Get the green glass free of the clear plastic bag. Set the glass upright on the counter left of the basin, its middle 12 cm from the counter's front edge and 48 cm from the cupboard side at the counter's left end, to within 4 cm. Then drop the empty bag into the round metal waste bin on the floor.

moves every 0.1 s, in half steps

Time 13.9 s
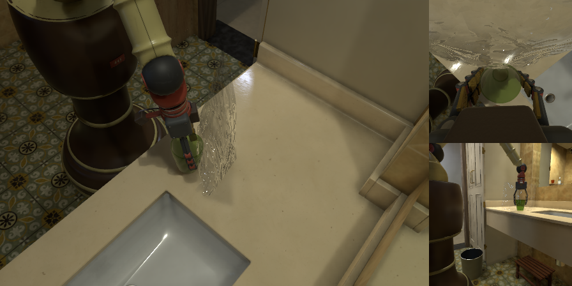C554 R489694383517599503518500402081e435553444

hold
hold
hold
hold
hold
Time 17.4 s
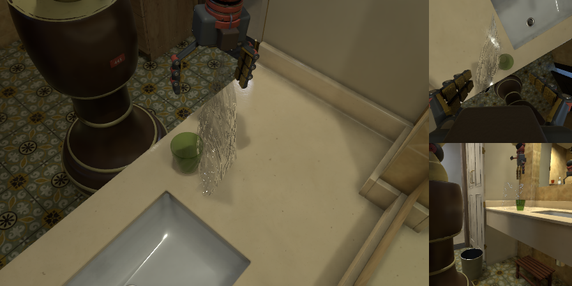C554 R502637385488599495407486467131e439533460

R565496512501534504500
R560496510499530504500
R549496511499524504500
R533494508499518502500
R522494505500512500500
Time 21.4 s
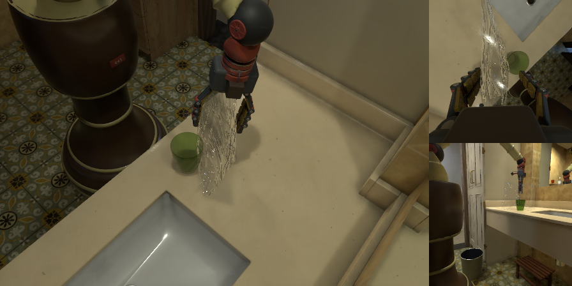C554 R506667386483598498402482491088e451549452

R497496501501500498460
R496498501500500500460
R497498501500500500460
R497498501500500500460
R498496499500500500460
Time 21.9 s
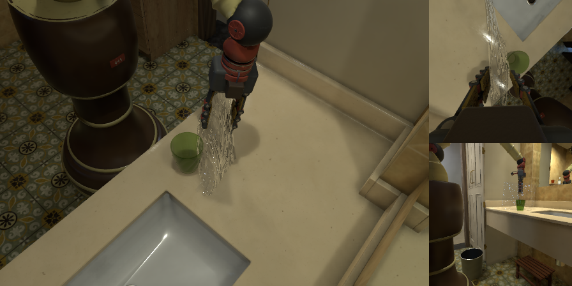C554 R506667386483599499402483491042e451549452

R498496499500500500490
R497496501500500500490
R497496501500500500490
R497496501500500500492
R497496501500500500494
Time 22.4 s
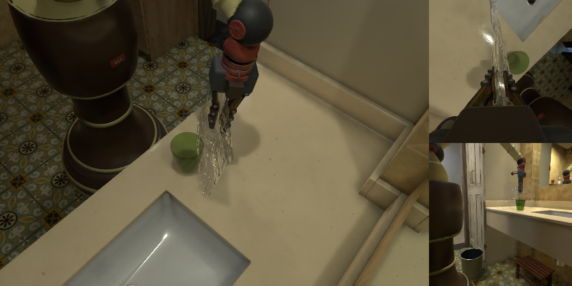C554 R506667386483598499402483491016e451549452

R497498501500500500492
R497498501500500500493
hold
R497496501500500500495
hold
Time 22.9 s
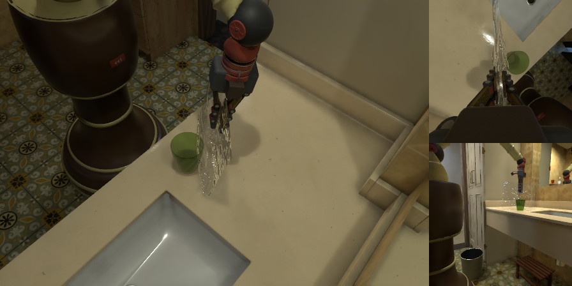C554 R506667386483598499402483491006e451549452

hold
hold
hold
hold
hold
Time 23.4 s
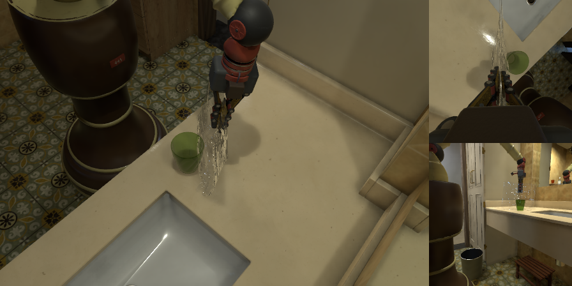C554 R506667386482598499402482491001e451549452

hold
R500488500
R502480501
R506474502
R506474502
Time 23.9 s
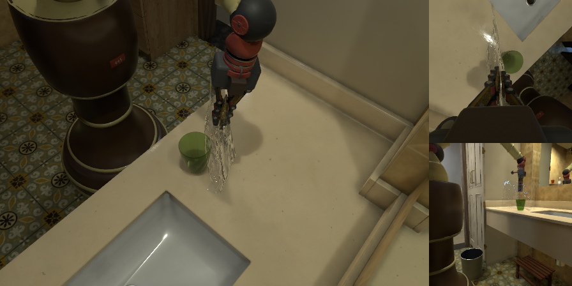C554 R507664386482598499402482491001e451548452

R504472501
R502476501
R502484501
R500492500
hold
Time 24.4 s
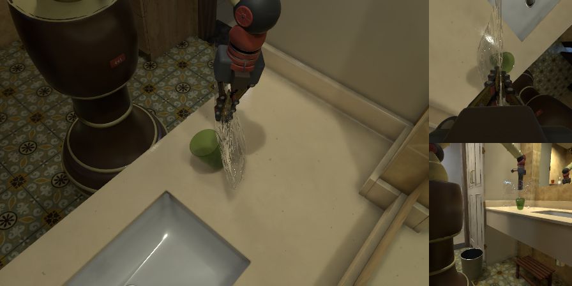C554 R508660386482598499402482491001e451547453

hold
R497488501500498500500
R499480504500494500500
R503482505499488497500
R505490510500480500500
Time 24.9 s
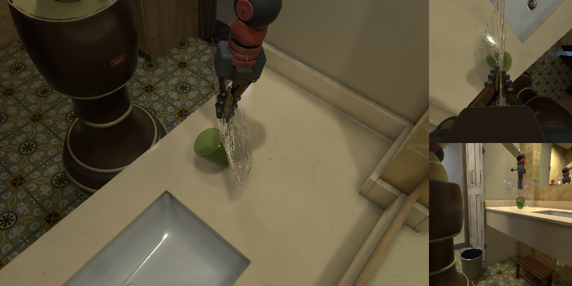C554 R509658387483599497403483485001e450546454

R508496513500474500500
R513496512500470500500
R510496514500470500500
R510494514500468500500
R510494514498468499500
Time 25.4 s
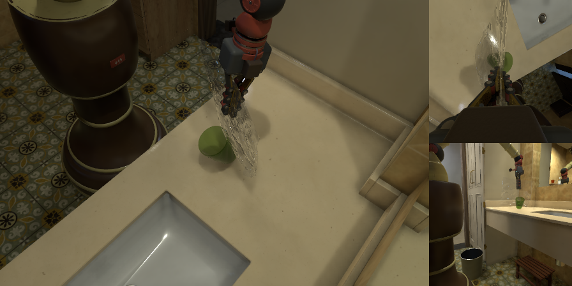C554 R512658390484599493410483459001e451544457

R509494511500468500500
R508496513500470500500
R511496512501470498500
R511496512501468498500
R509494511500468500500
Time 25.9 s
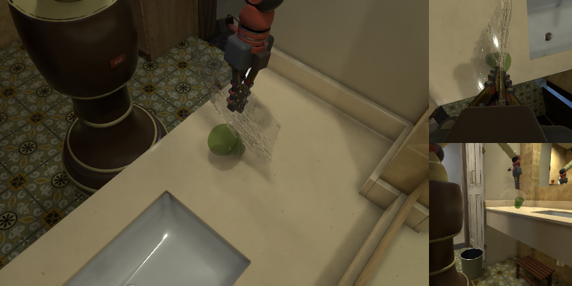C554 R515658393487599489426483435001e451542460

R508496513500468500500
R508496513500470500500
R509496511498470499500
R509494511498468499500
R509494511500468500500
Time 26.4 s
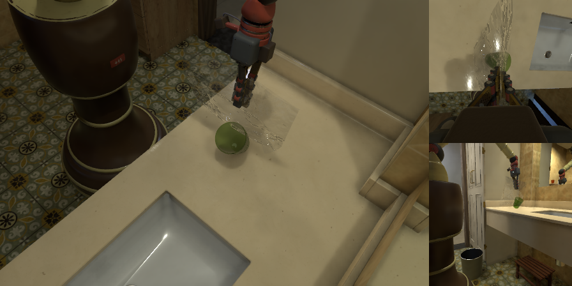C554 R518658396490598485445483418001e451541464

R509494511500468500500
R509496511501468498500
R509496511501470498500
R509494511500470500500
R510494514500468500500
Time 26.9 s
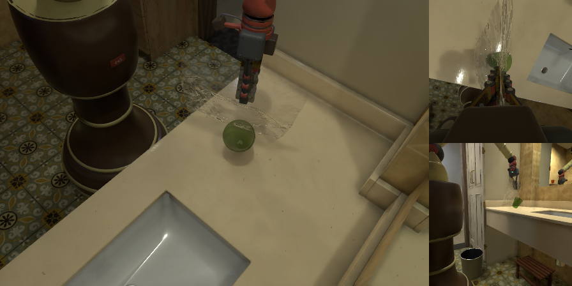C554 R522658400495599484473483405001e451539466

R510496514500468500500
R509496511500470500500
R509496511501470498500
R510494514501468498500
R510494514500470500500
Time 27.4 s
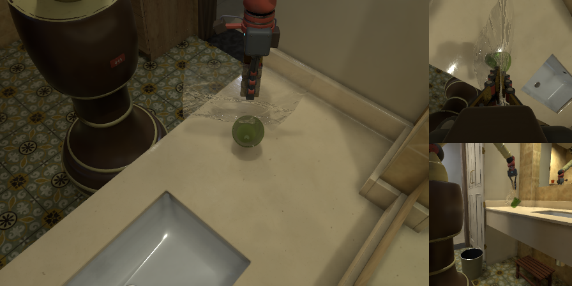C554 R525658403501599483501483401001e450538468

R508496513498472499500
R507500513500478500500
R503504511500486500500
R498508514
R494512519501498498500
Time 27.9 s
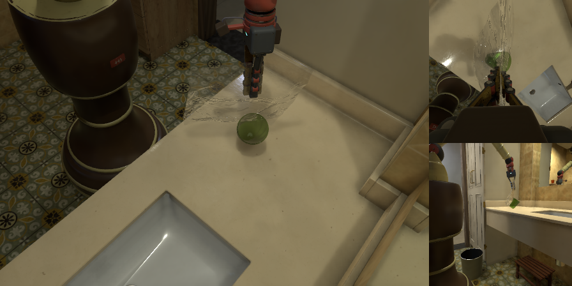C554 R527660407503599483515483403001e451538469

R492510525
R491510529
R491510529
R491510529
R492510527
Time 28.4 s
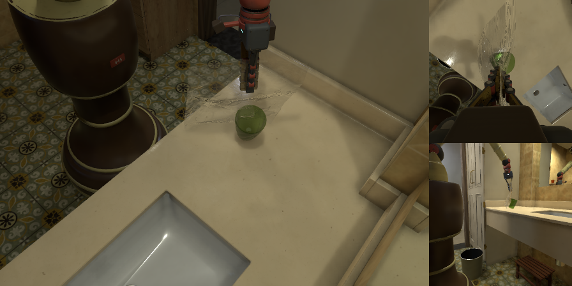C554 R525663414503599483515483403001e450536472

R492508527
R492506525
R492506525
R492508525
R493508521
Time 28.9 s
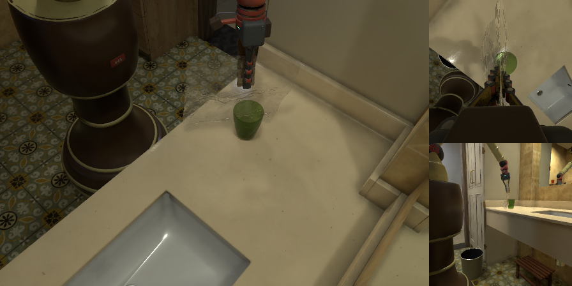C554 R524666421503599483515483403001e449535475

R495502511
hold
hold
R498496499500500500540
R497496501500500500540
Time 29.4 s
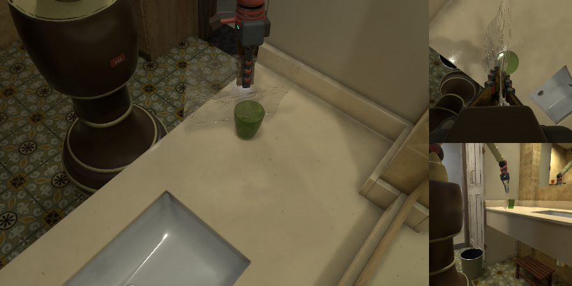C554 R524667421503599483515483403001e449535476

R497496501500500500540
R497496501500500500540
R498496499500500500540
R496496499500500500540
R496496499500500500540
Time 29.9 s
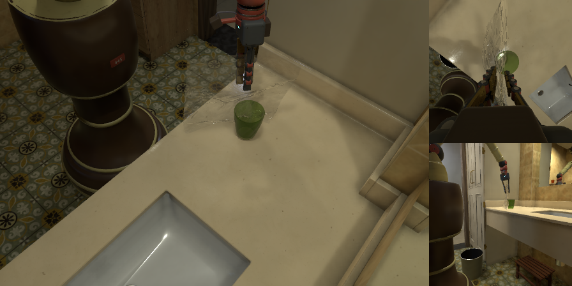C554 R524667421503599483515483403024e449535476

R496496501500500500540
R497496501500500500536
hold
R498498499
hold
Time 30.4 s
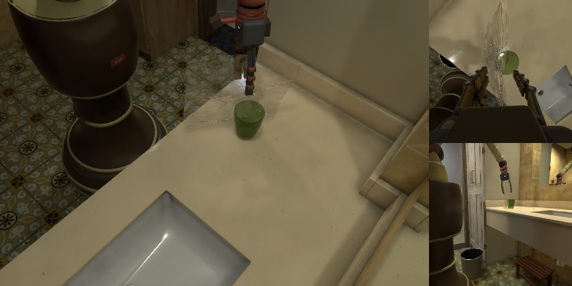C554 R524667422503599483515483403064e450535476

hold
R497506503
R496518507
R495532511
R496536511
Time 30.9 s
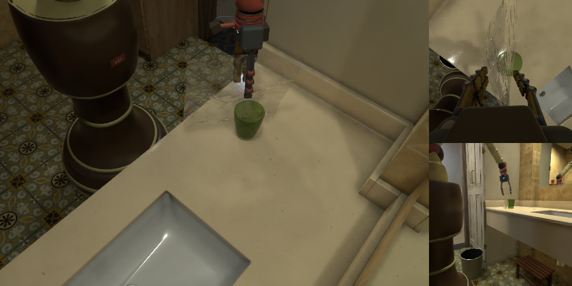C554 R524672423503599483515483403064e451537475

R495534511
R495524509
R496510505
hold
hold
hold
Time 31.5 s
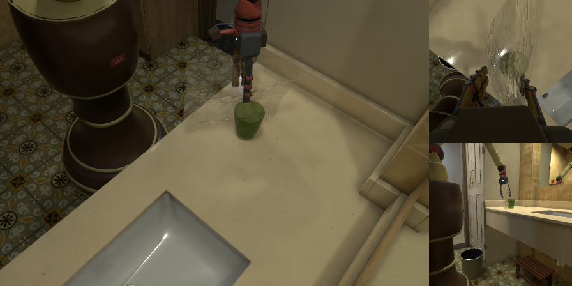C554 R524677424503599483515483403064e453539475

hold
R496496499500500500460
R496496499500500500460
R498496499500500500460
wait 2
R496496501501500498460
R496496501501500498460
